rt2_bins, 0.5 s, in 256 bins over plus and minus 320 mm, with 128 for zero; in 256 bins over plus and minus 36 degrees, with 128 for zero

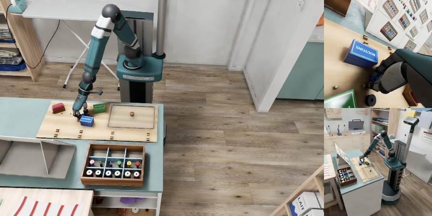R 477 -245 24, 0 0 -100, 85 -53 0, 12, tips 15 28 125, 21 54 125, 4 56 126. Base. Camera 1401 212 1133, -68 0 -73, -5 100 6

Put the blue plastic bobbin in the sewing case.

0 129 128 144 128 128 128 255 128 128 128 128 128 128 128 128 128 128 128 128
